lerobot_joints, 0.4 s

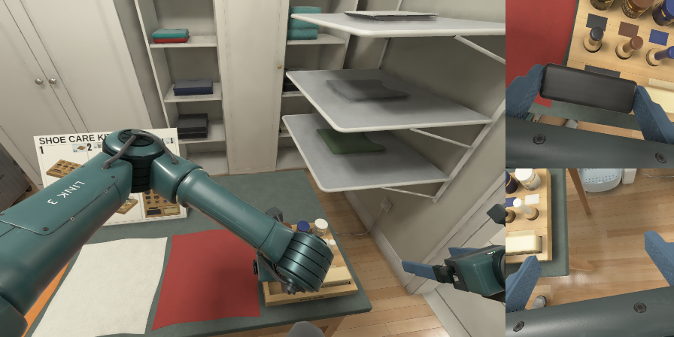R joints 54 87 -73 129 -120 41 -154, 422 -294 1014, 55 28 -79, 45 -89 0, 110. L joints 83 10 -107 116 -126 94 -51, 372 12 967, 43 15 -89, 32 -95 0, 91. Torso joints 495. Base. Head 12 38. Camera 114 17 1435, 77 16 -62, 21 -98 0
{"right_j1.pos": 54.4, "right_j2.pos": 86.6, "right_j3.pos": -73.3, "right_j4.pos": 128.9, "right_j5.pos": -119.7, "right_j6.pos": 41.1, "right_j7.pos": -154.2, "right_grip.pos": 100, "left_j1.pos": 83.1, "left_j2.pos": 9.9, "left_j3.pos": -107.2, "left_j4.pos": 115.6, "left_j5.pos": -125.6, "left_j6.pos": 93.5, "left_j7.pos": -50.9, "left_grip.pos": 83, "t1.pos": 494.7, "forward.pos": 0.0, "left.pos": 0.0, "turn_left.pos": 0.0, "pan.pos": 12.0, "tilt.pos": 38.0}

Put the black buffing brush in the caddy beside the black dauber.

{"right_j1.pos": 54.4, "right_j2.pos": 86.6, "right_j3.pos": -73.3, "right_j4.pos": 129.1, "right_j5.pos": -119.8, "right_j6.pos": 41.1, "right_j7.pos": -154.0, "right_grip.pos": 100, "left_j1.pos": 83.2, "left_j2.pos": 10.0, "left_j3.pos": -107.2, "left_j4.pos": 115.7, "left_j5.pos": -125.6, "left_j6.pos": 93.6, "left_j7.pos": -50.8, "left_grip.pos": 78, "t1.pos": 494.7, "forward.pos": 5.3, "left.pos": -17.0, "turn_left.pos": 0.0, "pan.pos": 12.0, "tilt.pos": 38.0}
